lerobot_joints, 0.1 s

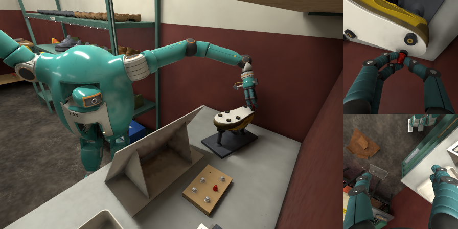R joints -4 147 35 84 -36 101 114, 365 -306 468, 0 0 -100, 0 100 0, 126, tips 0 -75 146, 12 74 147, -12 74 147. L joints 100 145 -120 65 -38 58 58, 95 827 202, 56 18 -81, -63 72 -28, 3, tips 0 14 145, 12 -12 147, -12 -1 144. Torso joints 477. Base. Camera 850 334 600, -86 8 -51, 7 100 4
{"right_j1.pos": -4.3, "right_j2.pos": 146.7, "right_j3.pos": 35.0, "right_j4.pos": 83.7, "right_j5.pos": -35.6, "right_j6.pos": 101.4, "right_j7.pos": 113.9, "right_grip.pos": 100, "right_thumb_x.pos": 0.0, "right_thumb_y.pos": -74.9, "right_thumb_z.pos": 145.6, "right_index_x.pos": 11.5, "right_index_y.pos": 73.6, "right_index_z.pos": 146.7, "right_middle_x.pos": -11.5, "right_middle_y.pos": 73.6, "right_middle_z.pos": 146.7, "left_j1.pos": 99.8, "left_j2.pos": 145.3, "left_j3.pos": -119.7, "left_j4.pos": 64.6, "left_j5.pos": -37.8, "left_j6.pos": 57.7, "left_j7.pos": 57.7, "left_grip.pos": 3, "left_thumb_x.pos": 0.0, "left_thumb_y.pos": 14.1, "left_thumb_z.pos": 144.7, "left_index_x.pos": 11.5, "left_index_y.pos": -11.9, "left_index_z.pos": 146.6, "left_middle_x.pos": -11.5, "left_middle_y.pos": -0.5, "left_middle_z.pos": 143.5, "t1.pos": 477.4, "forward.pos": 0.0, "left.pos": 0.0, "turn_left.pos": 0.0}

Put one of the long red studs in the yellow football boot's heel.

{"right_j1.pos": -4.3, "right_j2.pos": 146.8, "right_j3.pos": 35.0, "right_j4.pos": 83.6, "right_j5.pos": -35.5, "right_j6.pos": 101.4, "right_j7.pos": 113.9, "right_grip.pos": 100, "right_thumb_x.pos": 0.0, "right_thumb_y.pos": -74.9, "right_thumb_z.pos": 145.6, "right_index_x.pos": 11.5, "right_index_y.pos": 73.6, "right_index_z.pos": 146.8, "right_middle_x.pos": -11.5, "right_middle_y.pos": 73.6, "right_middle_z.pos": 146.8, "left_j1.pos": 100.0, "left_j2.pos": 144.9, "left_j3.pos": -120.0, "left_j4.pos": 64.4, "left_j5.pos": -37.8, "left_j6.pos": 57.6, "left_j7.pos": 57.8, "left_grip.pos": 0, "left_thumb_x.pos": 0.0, "left_thumb_y.pos": 8.5, "left_thumb_z.pos": 142.2, "left_index_x.pos": 11.5, "left_index_y.pos": -2.9, "left_index_z.pos": 143.6, "left_middle_x.pos": -11.5, "left_middle_y.pos": 0.6, "left_middle_z.pos": 143.0, "t1.pos": 477.3, "forward.pos": 0.0, "left.pos": 0.0, "turn_left.pos": 0.0}
